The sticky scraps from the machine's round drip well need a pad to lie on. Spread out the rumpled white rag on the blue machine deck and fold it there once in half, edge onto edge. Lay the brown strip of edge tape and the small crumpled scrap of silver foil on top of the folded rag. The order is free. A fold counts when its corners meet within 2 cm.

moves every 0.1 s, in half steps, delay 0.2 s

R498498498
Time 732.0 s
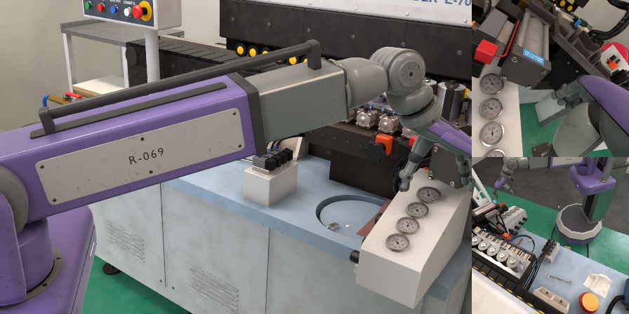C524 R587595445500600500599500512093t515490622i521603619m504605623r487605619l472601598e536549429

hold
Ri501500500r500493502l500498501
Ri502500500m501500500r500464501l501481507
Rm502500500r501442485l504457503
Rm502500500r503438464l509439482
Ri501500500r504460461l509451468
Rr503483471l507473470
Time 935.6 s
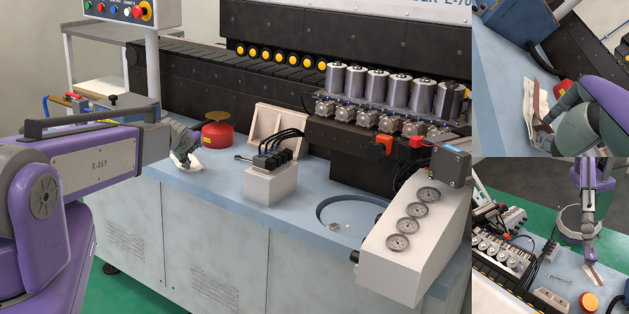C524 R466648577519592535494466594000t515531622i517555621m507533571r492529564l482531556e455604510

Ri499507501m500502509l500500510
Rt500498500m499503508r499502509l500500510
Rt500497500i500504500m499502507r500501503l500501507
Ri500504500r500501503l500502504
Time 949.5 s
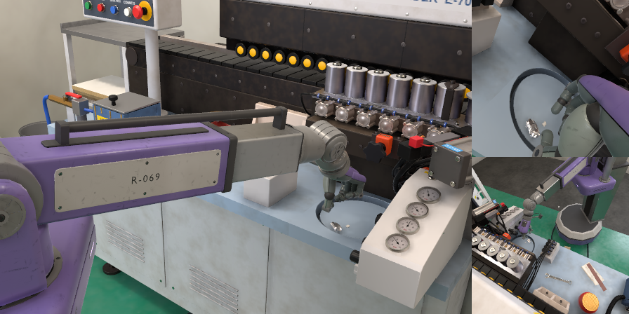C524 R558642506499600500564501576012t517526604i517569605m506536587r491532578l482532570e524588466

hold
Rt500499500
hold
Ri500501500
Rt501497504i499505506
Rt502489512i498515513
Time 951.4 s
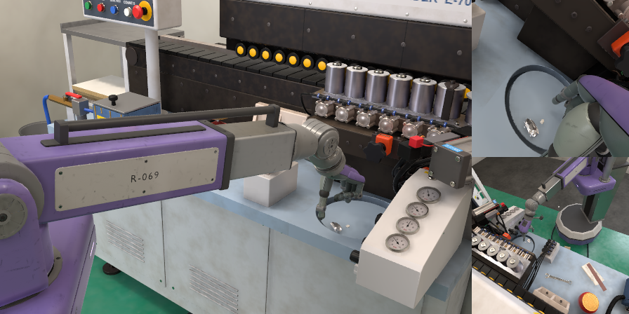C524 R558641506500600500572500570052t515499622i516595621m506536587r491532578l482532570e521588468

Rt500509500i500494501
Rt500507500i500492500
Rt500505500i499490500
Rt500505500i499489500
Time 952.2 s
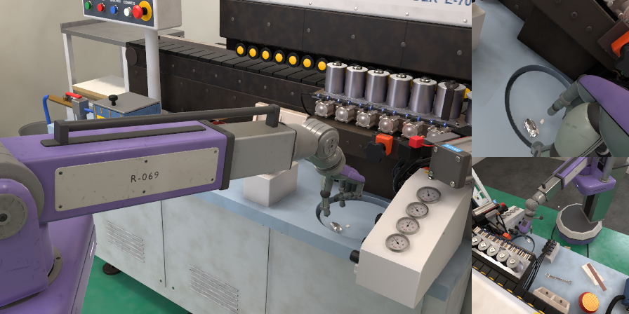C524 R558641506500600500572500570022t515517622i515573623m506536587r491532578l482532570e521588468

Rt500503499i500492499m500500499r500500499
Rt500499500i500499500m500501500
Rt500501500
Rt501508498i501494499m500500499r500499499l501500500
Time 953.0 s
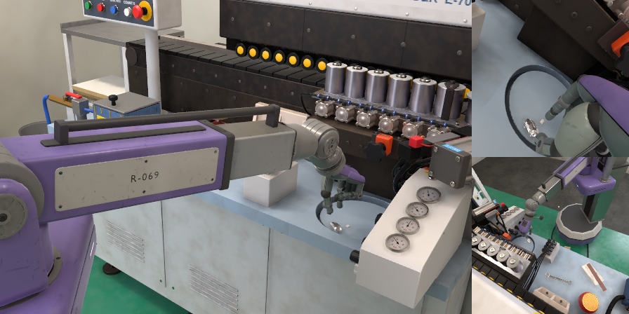C524 R558641506500600500572500570007t516528621i516564622m506536586r491531578l482532570e521588468

hold
R504512504502504500500r500500499
R511534511502510500500
R513546513500510500500
R507542509500506500500
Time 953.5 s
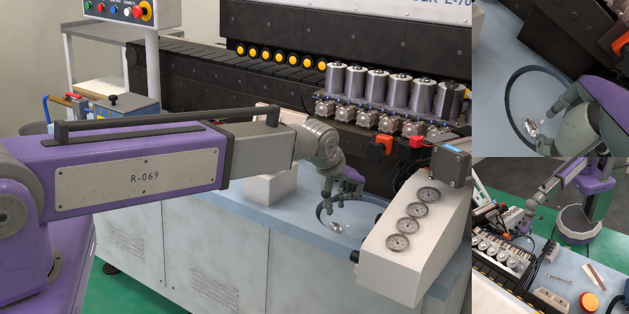C524 R558641506500600500572500570011t515526622i515569623m506536587r491532578l481532571e521588468

R502536502
R500532500
R498522500
R498508500
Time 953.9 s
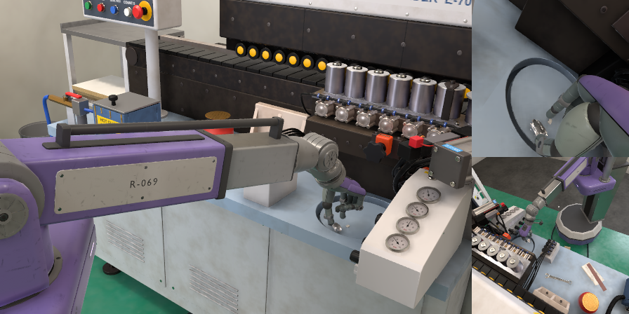C524 R560651508500600500575500566011t515526622i515569623m506536587r491532578l481532571e522596471

R498500498t500498500
hold
Rt501496501
Rt500500501i500498500
Rt500502501i500496500
Rt500503501i500495500
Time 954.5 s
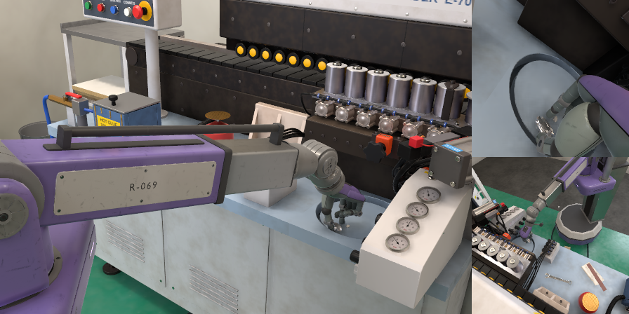C524 R560654508500600500575500566009t515528621i515569623m506536587r491532578l481532571e522598471

Rt500504500i501495499
Rt500505500i501495499
Rt500505500i500497500
Rt500502499i499503500
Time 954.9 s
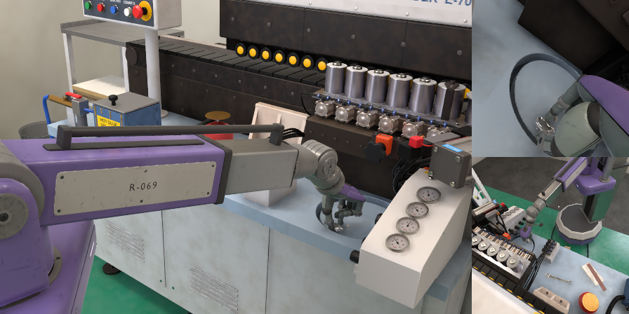C524 R560654508500600500575500566003t515531622i516563622m506536587r491532578l481532571e522598471

Rt501505498i500499500m500499497r500499497l501500497
Rm500498496r500499496l502499496
Rt500505499i501493499m500498496r500499496
Rm500498496r500499496l502500496
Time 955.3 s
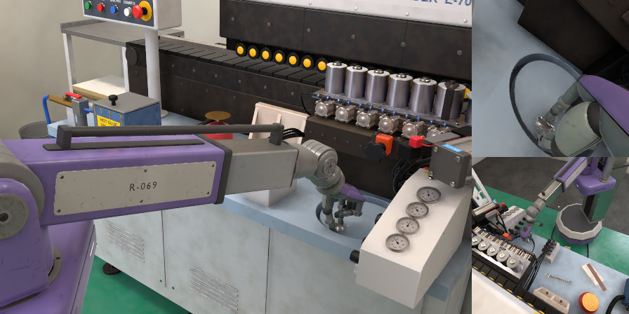C524 R560654508500600500575500566000t515535621i515564622m506536586r491531577l482532569e522598471

Rt500504499i501494499m500498496r500499496l501500497
Rt500506499i501495499m500498496r500499496l501500497
Rt501507499m500499496r500499496l501500497
R497502510500496500500r500499496
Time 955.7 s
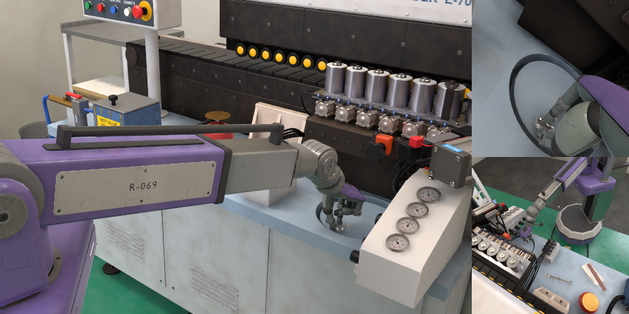C524 R560653508500600500575500566000t515536621i516560622m506533581r491530573l483531564e522598471

R494504523500488502500
R499504534500482502500i501495499m500500498r500500497
R507504535500480500500
R517504534500480500500
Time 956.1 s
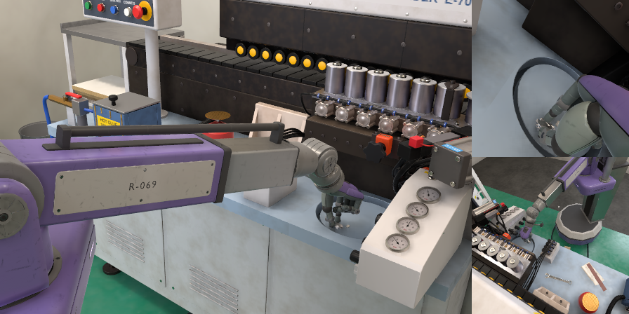C524 R559653511500600500572500569000t515538622i516561622m506533578r492529570l483531561e523598472

R523504530500482500500
R520504520500486500500
hold
hold
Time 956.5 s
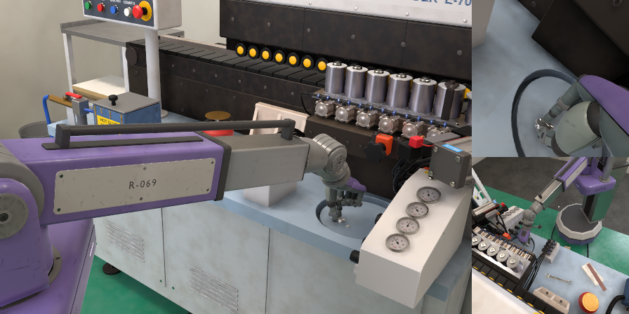C524 R562653517500600500563501578000t515537622i517559622m506533576r492529569l483531561e528598477

R500506500i500497499m500500499r500500498
hold
Rt501504499i500498500
Rt500501500i500499500m500500501r500500499
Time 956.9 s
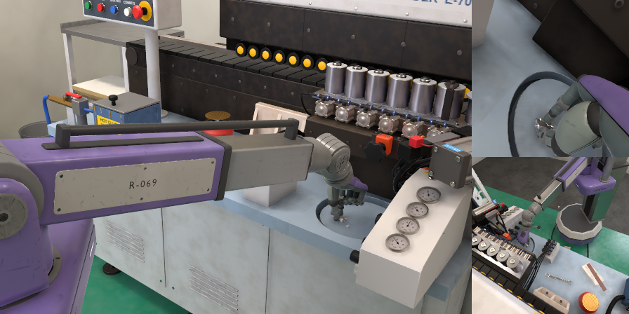C524 R563653518500600500561500579000t515537622i516560622m506533576r492529569l483531561e530598478

R500508498502500500500t500495500i500504501r500500501l500500501
R500506500t500494500i500505501r499500500l500500501
R500502498t500499500i500501500r500500501
R500488498t500500501
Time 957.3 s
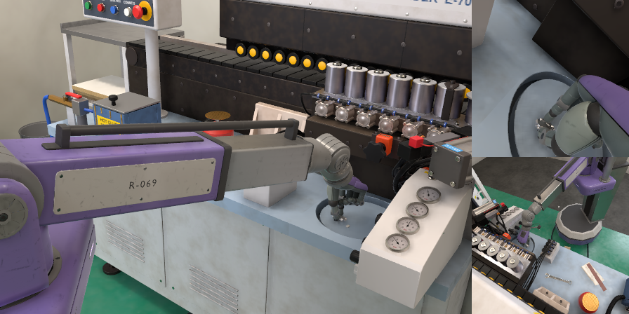C524 R563654518500600500561500579000t515535622i516562622m506533576r492529569l483531561e530598478

R500474498t501495500i500502500m500501502r500500501l500500502
R500456498t501491500i499507501m500501503r500501503l500500504
R500454498t500489500i499510501m500501503r499502504l500500505
R498466498t500492500m500501503r500502504l500500505
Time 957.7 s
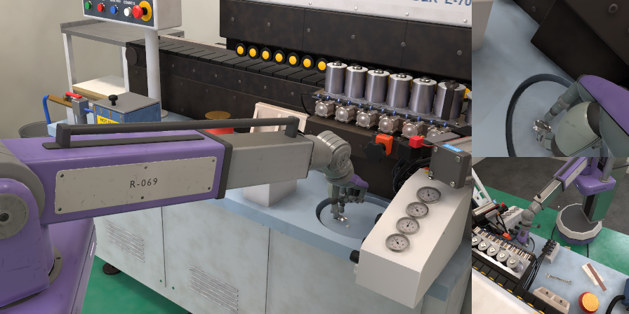C524 R563652518499600500561500579000t515533622i516563622m506533577r492529570l483531562e530597478

Rm500501503r500501503
Rt500498500m500501503r500500502l500501502
Rm500501503r500500502l500501502
Rm500501503l500501502
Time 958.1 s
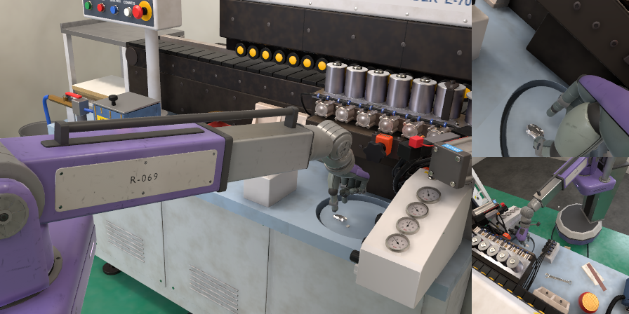C524 R563646518500600500561500579016t515523622i515572623m506535582r492531576l482531568e530592478

Rm500501503r500500501l500501502
Rm500501503l500501502
hold
Ri500501500
Rt500496501i500506500
Rt500486502i500516499
Rt500476501i500525497
Rt500476499i500525495
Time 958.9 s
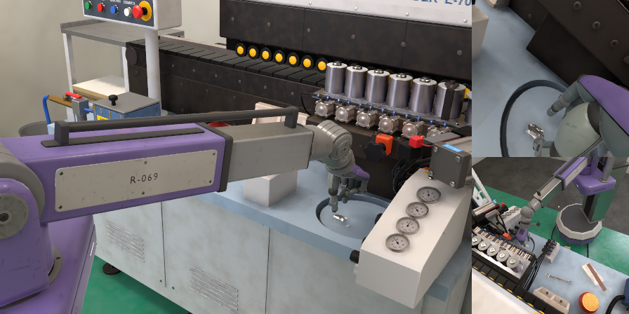C524 R563646518500600500561500579019t515521622i515574623m506536586r492531578l482532570e530592478

Rt500480498
hold
hold
hold
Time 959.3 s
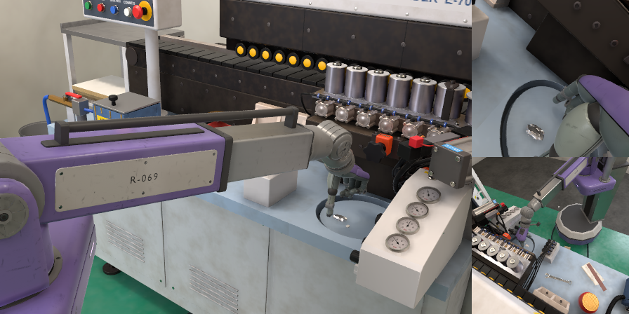C524 R563646518500600500561500579058t515495623i515601619m506536586r492531578l482532570e530592478

Rt500502500i500498501
Rt500506500i500495502
Rt500509500i500492502
Rt500510500i500491503
Rt500510499i500491500
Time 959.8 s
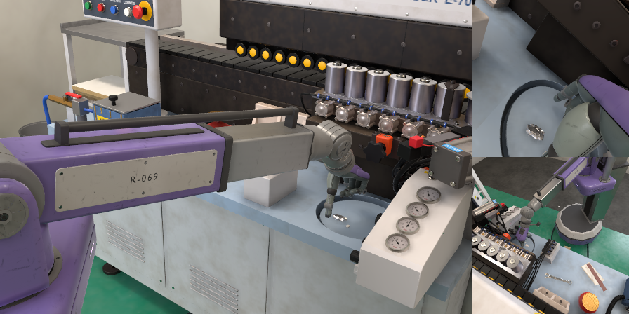C524 R563646518500600500561500579062t515492622i515601619m506536586r492531578l482532570e530592478

Rt500511493i500491496
Rt500511487i500491490
Rt500509487i500491486
Rt501509490i501490488
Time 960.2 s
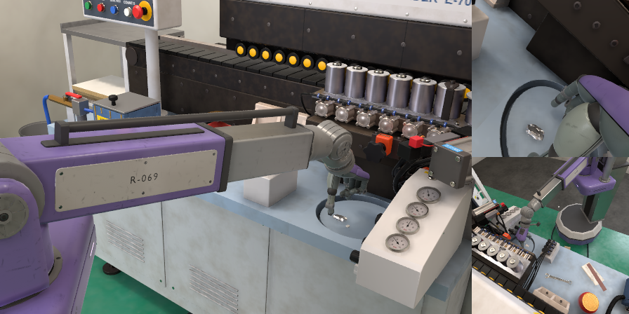C524 R563646518500600500561500579043t515505621i515590620m506536586r492531578l482532570e530592478

Rt502509494i502490493
Rt502508496i501495498
Rt500506499i501495498m500500499r500500498l501500499
Rt500501499i500498499m500500501r499500500l500500501
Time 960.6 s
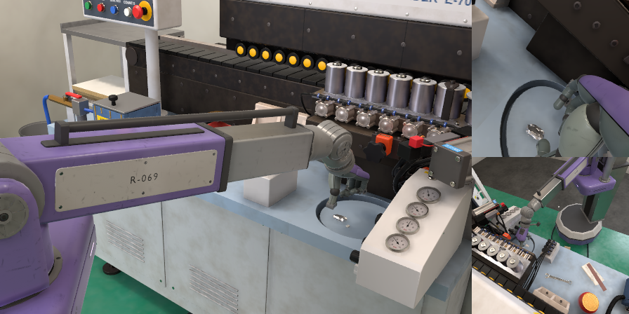C524 R563646518500600500561500579024t516518607i516577606m506536586r492531578l482532570e530592478

Rt500502499i500496500
Rt501505498i501494498m500500499r500500499l501500500
Rt501514496i502486494m500498496r501499496l502500497
Rt500501500i500500501m499500500r501500500l501501500
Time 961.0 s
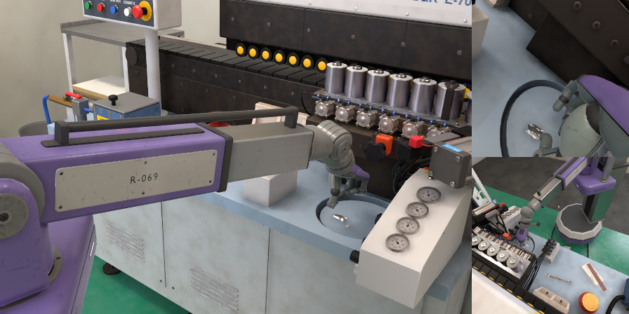C524 R563646518500600500561500579017t517522605i517573605m506536587r491531578l481532570e530592478

Rt500497501i499504502m500501501r500500501
hold
hold
Rl500500501
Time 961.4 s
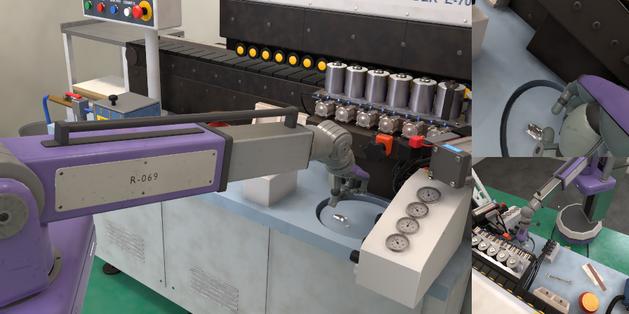C524 R563646518500600500561500579009t517528604i518568604m506536586r492531577l482532569e530592478

hold
R502510498500498498500
R505532494500492498500
R505542492500490498500
R503540494
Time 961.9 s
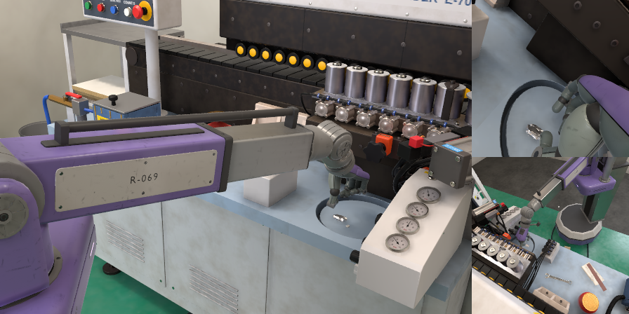C524 R563646518500600500561500579014t517525604i517571605m507537586r492531578l482532570e530592478

R502532496
R500532498
R500522498
R498510498
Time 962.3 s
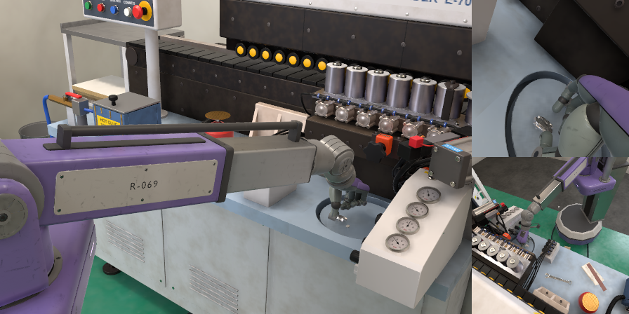C524 R564654517501600500557499582014t517525604i517571605m507537586r492531578l482532570e532599477

hold
hold
hold
hold
